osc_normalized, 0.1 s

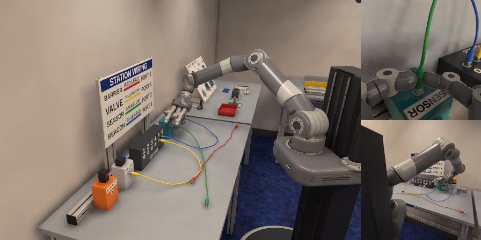R 577 -382 61, 34 52 -78, 32 72 62, 6, tips 0 -17 157, 30 95 176, 0 12 159, -30 95 177. Base. Camera 694 1021 699, -9 -92 -39, -100 10 1

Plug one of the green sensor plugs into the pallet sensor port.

[0.008, -0.001, 0.000, 0.000, 0.000, 0.000, 0.89, 0.000, -0.008, 0.002, 0.000, 0.000, 0.000, 0.000, 0.007, 0.002, 0.000, 0.000, 0.000, 0.000, 0.000, 0.000]
